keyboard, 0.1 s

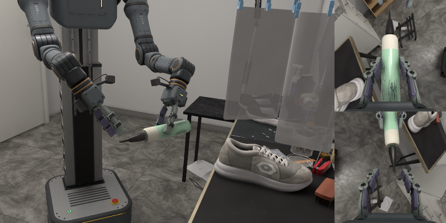R -136 346 842, 60 80 -3, 49 -40 -77, 60. L 6 366 924, -27 78 -57, -59 34 73, 45. Camera 464, 2 31 95, 100 -6 0

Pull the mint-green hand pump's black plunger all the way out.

R> d9 f7 L> a7 s6 e1 x9
